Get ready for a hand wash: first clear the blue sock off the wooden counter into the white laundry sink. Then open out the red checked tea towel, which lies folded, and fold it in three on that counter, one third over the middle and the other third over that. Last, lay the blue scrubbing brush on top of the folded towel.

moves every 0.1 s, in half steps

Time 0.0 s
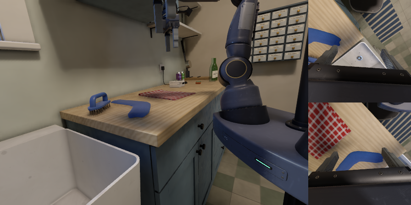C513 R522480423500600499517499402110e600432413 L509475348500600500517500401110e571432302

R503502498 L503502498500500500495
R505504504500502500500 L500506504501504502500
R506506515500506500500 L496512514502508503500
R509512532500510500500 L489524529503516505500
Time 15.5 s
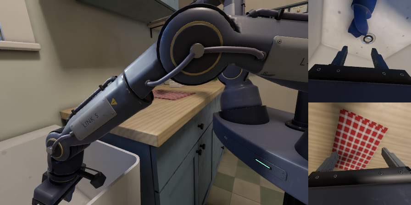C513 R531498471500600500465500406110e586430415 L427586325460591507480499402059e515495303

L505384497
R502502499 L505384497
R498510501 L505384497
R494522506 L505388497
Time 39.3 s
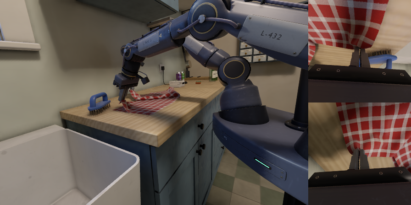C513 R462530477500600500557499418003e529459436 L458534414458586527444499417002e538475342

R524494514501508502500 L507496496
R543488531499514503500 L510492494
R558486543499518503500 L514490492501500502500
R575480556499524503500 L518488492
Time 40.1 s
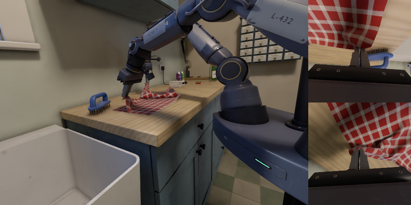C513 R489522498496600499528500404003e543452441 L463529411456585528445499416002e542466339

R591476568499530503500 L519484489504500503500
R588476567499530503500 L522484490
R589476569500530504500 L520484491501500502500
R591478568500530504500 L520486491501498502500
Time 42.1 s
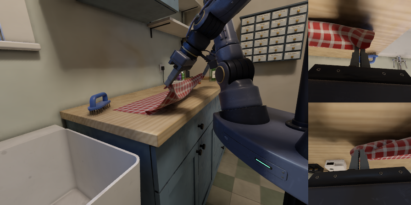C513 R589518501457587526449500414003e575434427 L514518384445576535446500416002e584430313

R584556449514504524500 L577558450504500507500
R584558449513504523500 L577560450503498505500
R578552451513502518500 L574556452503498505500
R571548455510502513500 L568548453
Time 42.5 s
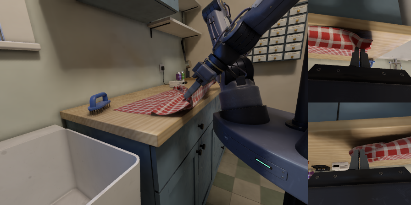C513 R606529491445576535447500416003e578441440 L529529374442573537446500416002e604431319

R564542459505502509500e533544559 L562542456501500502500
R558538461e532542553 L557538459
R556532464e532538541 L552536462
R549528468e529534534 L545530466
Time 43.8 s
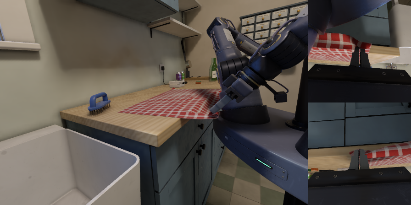C513 R624539480444575536446500416003e590456456 L546539362442572537446500416002e629439324

R496502497 L496506497
L496506497
hold
R497500499 L498504497
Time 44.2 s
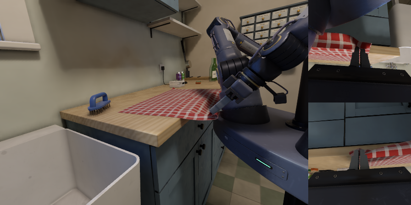C513 R624539480444575536446500416003e590455456 L546539362441572538446500416002e630440325

hold
hold
hold
R494496501499498498500 L496496500
R485488506497498495500 L494488501
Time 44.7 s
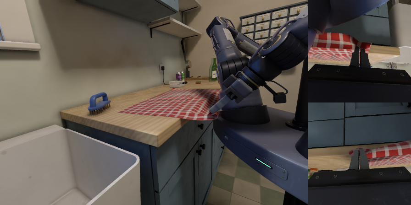C513 R623539481444575535447499415003e589455456 L545539363441572537446500416002e630440325

R474476515495498491500 L489478504
R462466522494496485500 L483468507
R449454528489494481500 L476458514499500498500
R441448533487494477500 L469452518497498495500
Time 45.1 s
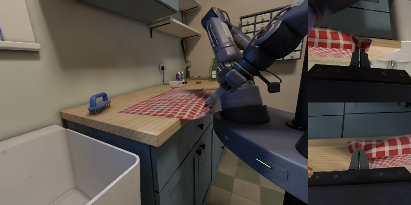C513 R616532485450582529449500414003e580447448 L543532364442572537446500416002e623434316

R435444539485496474500 L457448522495496491500
R431444541483496470500 L447446528493496488500
R429452542482498469500 L437452531490494483500
R429464542484500468500 L434464533488494479500
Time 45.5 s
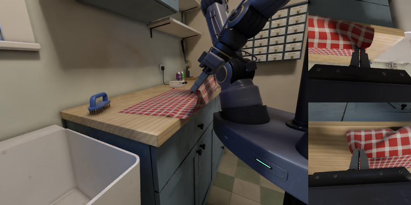C513 R600520495470594516451499413003e573436431 L531520371449580530449500414002e601428304

R433488540486500471500 L435488532488496479500
R435508536487500473500 L435510532489496481500
R439534534487502477500 L439534530490498483500
R442550532489502481500 L444552527492498486500
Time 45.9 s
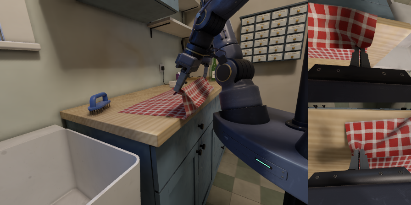C513 R587523503487599507451500413003e572435429 L518523378460589523451500413002e584430311

R446558530490500483500 L445562524493498488500
R448556527491500484500 L449560524494500490500
R454552524495500487500 L454554521495500491500
R460548523497500490500 L460548518497500495500
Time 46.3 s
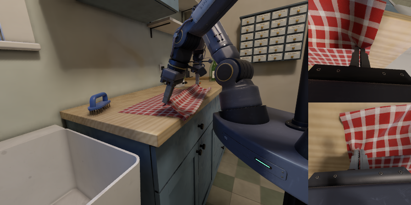C513 R576535509498600501451500413003e565441438 L507534384467592519451500413002e570436322

R467542519497500495500 L465542515
R472536516 L470536512498500501500
R477530513 L475530509
R481524511 L480524509
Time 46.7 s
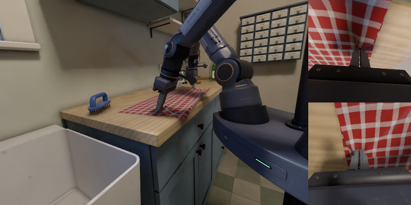C513 R570541512500600499451499413003e560446443 L501541387467593518451500413002e563442328

R486516508 L487516505
R491512505 L492512502
R498506501502500499500 L496506500
hold
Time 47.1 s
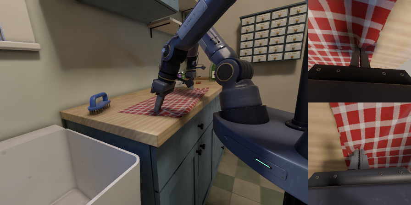C513 R568544513500600500451500413003e559448445 L499543388467593518451500413002e561444330

hold
hold
R504502503500500500539 L500502496500500500539
R505502504 L498502492
R507500508500502500500 L496502489
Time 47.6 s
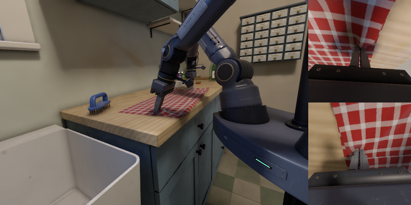C513 R568544513500600499451500413003e558448445 L499543388467593519451500413003e561444329

R509500511 L496502484498502501500
R510502513 L493502483
R508502509500502500500 L495502487
R506500506 L497502490500502500500
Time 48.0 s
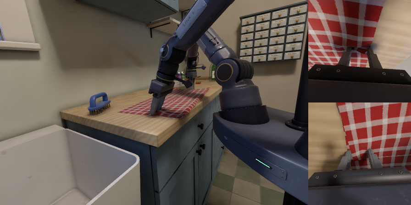C513 R570544516500600499450500413042e558450447 L498543385467593518450499413042e560443328

R505498502 L499500494
R503492501 L501494497
R503484501 L501484497
R499470503 L498472501
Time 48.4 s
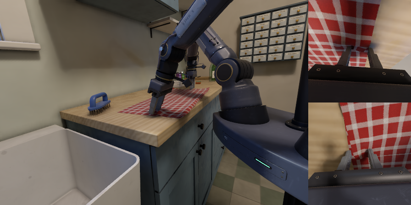C513 R570542517500600499450500414042e559450447 L497541385467593518449499414041e560443327

R492458507 L493462504
R478454517 L481458515
R459458530 L466460529
R439468546 L449468547499498498500
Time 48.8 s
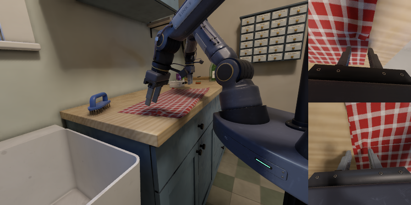C513 R565533520500600500450500414042e558449447 L493533388467593518449499414041e559443326

R425476558501498502500 L435476560
R414482567 L425482570
R416484568 L425486570500498500500
R421486563503500501500 L432488566
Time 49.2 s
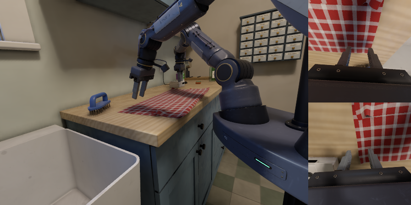C513 R551529532500600500451500413042e553461456 L480529400468593517450499413041e549456336

R435488552 L444490555
R454490537 L459490537503500501500
R470494524501498502500 L473492525
R487498510 L489496513
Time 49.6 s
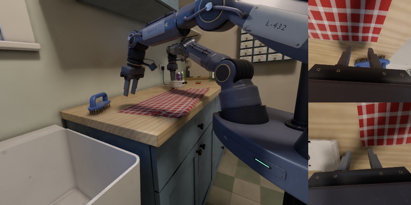C513 R537526543500600500451500413042e553476466 L469527411469593517451500413041e542471344

hold
hold
hold
R503500496500500500500
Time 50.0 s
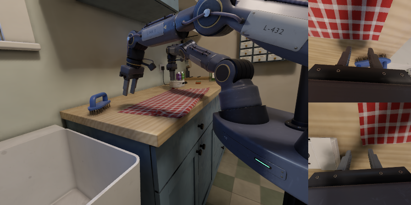C513 R537526543500600501451500413042e553478467 L468527412469593518451500413041e542472345

hold
L505500497
hold
L505498497
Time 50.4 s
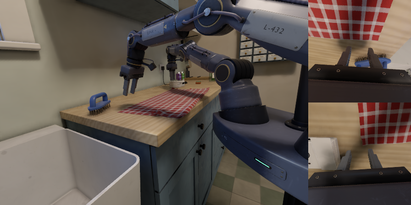C513 R537526543500600500451500413042e553479467 L468527412469593518451500413041e542472345

hold
hold
hold
R496514481 L495514487499498498500
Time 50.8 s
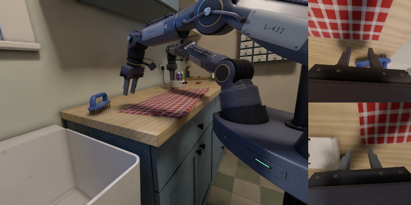C513 R537526543500600501451500413042e553479467 L469526412469593518451500413041e542472345

R490528466 L485528477498496497500
R484544452 L472546467498496497500
R484556447499502498500 L470556467498498497500
R492564461 L475562480
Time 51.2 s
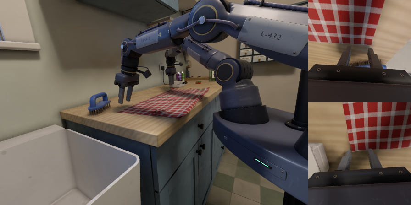C513 R533534535500600500451500413042e547468458 L463534406471594516453500412041e538476344

R497562479 L481558495499498498500
R503548494 L490544503
R501530497 L495526503
R501514497 L500510500
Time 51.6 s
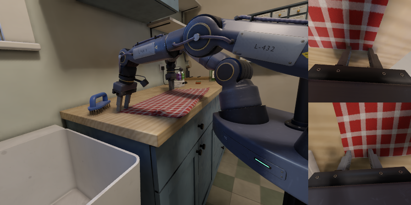C513 R533544533500600500450500413042e545468457 L460543407471595515453500412042e535484345

L503506496500500500497
R501504497500500500497
hold
hold
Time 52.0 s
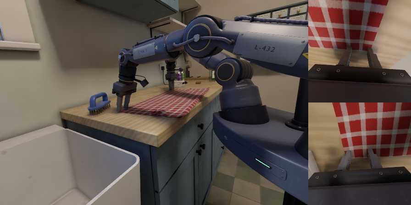C513 R533544533500600500450500413039e545468457 L460543407471595515453500412039e535485345

R501504497498500501496
hold
hold
R503504498500500500503
hold
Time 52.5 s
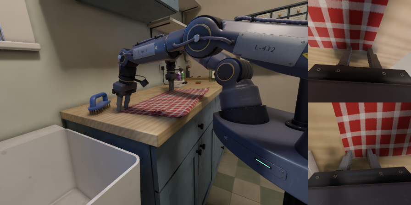C513 R533544533500600499450500413038e545468458 L460543407471595515453500412039e535485345

hold
R501504497500500500490 L504506500500500500490
R500504496500500500490 L505506502500502500490
R499504489500500500490 L507504505498502501490
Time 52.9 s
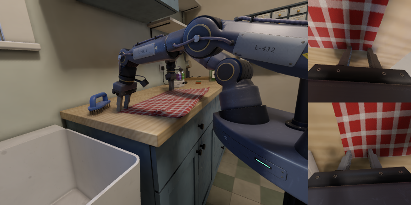C513 R533544533500600500450500413041e545468457 L460543407471595515453500412038e535485345

R497504486500502500490 L509506509
R494504485500502500490 L511506512500502500500
R495504487500502500490 L512506509500502500490
R495504487500502500490 L512506509500502500490
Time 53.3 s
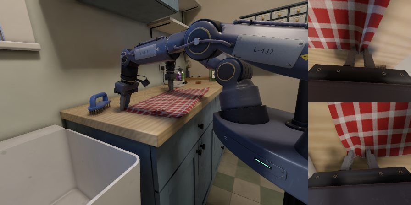C513 R531544530500600500449500414031e545466456 L461543409471594515452500412018e536486347

R498504488498502501490 L508506507498502501491
R499504489 L506506503500502500491
R502504495500500500490 L504506500500500500495
R500504496500500500490 L506506499500500500495
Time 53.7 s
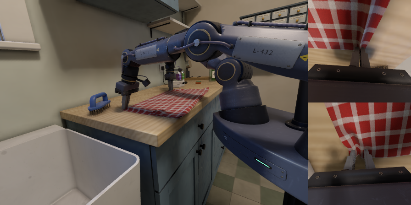C513 R531544529500600500449500414016e544465455 L462543410471594515451499413002e536487347

R501504497500500500490
R503504498500500500495
R503504498500500500495
R503504498500500500495
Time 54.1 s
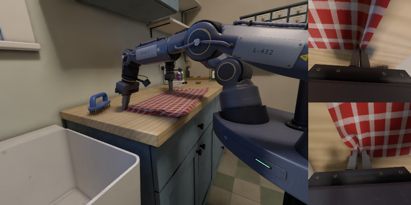C513 R531544529500600500449500414004e544465455 L462543410471594515451499413002e536487348

hold
hold
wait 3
R500502500 L501502497500500500500
R497498502 L497500499501500502500
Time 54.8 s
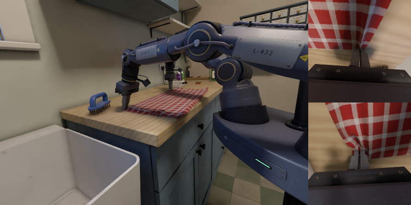C513 R530544529500600500449500414003e544465455 L462543411471594515451499413002e536487348

R491496505 L492496502505500504500
R489492509 L484494504507500508500
R485492511 L478490506510500513500
R485492513 L474492507511500515500
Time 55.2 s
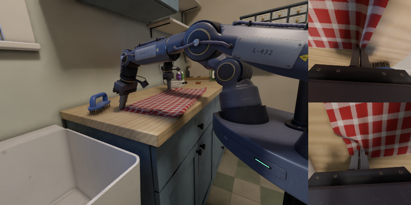C513 R527543531500600500449500414003e544467456 L457542412465591521451501413002e536487347

R485494513 L475492509510500513500
R485496511 L475496509509500511500
R488500507 L481498506508500509500
R494500506 L489500501506500506500
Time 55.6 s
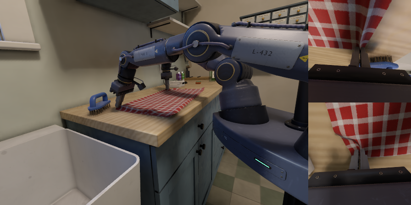C513 R524542533500600500449500414003e543471458 L453541415459588526451503413002e535488347

hold
L501502497
hold
hold
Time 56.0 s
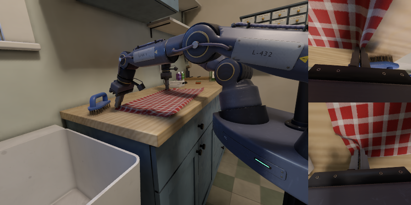C513 R523542534500600500449500414003e543472458 L452541415459587527451503413002e535488347

hold
L504500495
Le509500509
hold
Le515504515
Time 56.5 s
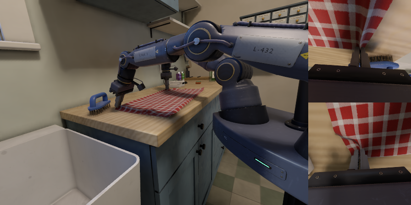C513 R523542534500600500449500414003e543472458 L452541415458587527451503413002e536488348

hold
Le513508515
hold
Le513510515
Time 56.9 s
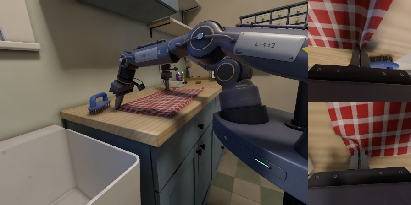C513 R523542534500600500449500414003e543472458 L452541415458587527451503413002e538488350

R508496498501500502500 L508496493
R511490496503500505500 L515492494496500497500
R521480493508500509500e508464482 L525482488493500495500
R527472487510500513500 L538476481492500493500
